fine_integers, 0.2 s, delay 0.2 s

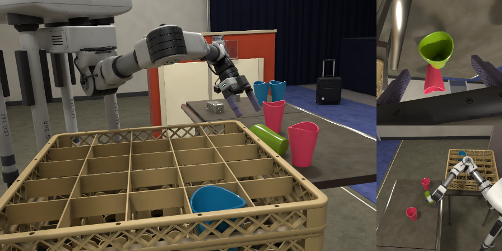R 656 270 886, 57 -11 -82, 13 99 -4, 110. Camera 1135 -787 1151, -55 79 -26, 83 56 -4
65565,26977,88646,1440,25234,-1046,11000

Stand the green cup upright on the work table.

66339,26426,87512,3115,23957,-1251,11000
